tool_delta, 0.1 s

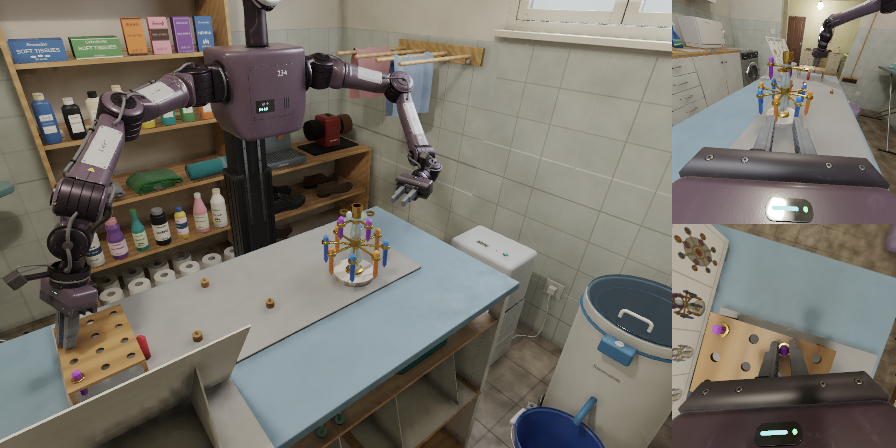R -524 593 578, -17 94 -29, -86 0 51, 14. L 200 546 1117, -59 17 -79, -80 0 60, 25. Base. Camera 1521, 1 49 87, 100 -1 0

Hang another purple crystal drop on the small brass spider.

R502500496500500500493 L500500500 B500500500
